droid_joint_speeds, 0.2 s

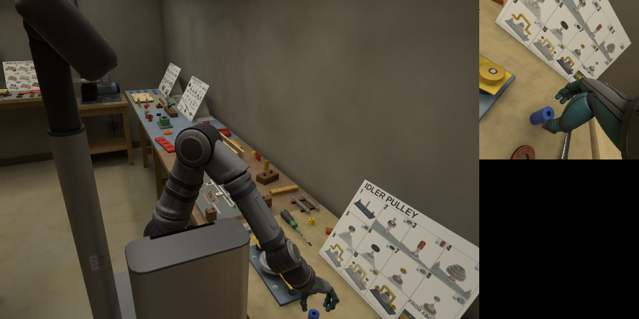R joints 84 13 -47 135 90 23 -105, -139 -324 77, 0 0 -100, -26 -97 0, 45, tips 13 11 105, 18 68 106, 3 69 105. Torso joints 582. Base. Camera -594 107 765, 83 -37 -42, -40 -91 2

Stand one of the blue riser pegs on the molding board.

[0.07, 0.26, 0.07, 0.02, 0.57, 0.15, -0.48, 0.44, 0.000, 0.000, 0.000, 0.000, 0.000, 0.000, 0.000, 0.000, 0.000, 0.000, 0.000, 0.000, 0.00]
